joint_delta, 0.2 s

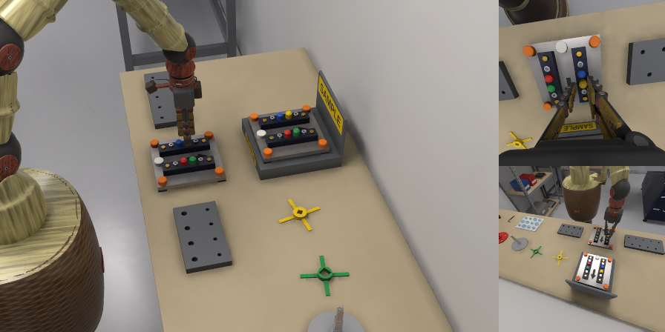R joints -38 19 39 90 0 31 42, 464 336 81, 0 0 -100, 8 100 0, 24. Torso joints 265. Base. Camera 308 -1055 1298, 17 70 -69, 97 -23 0

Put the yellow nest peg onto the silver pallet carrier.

R502461486521500532483540 B500500500
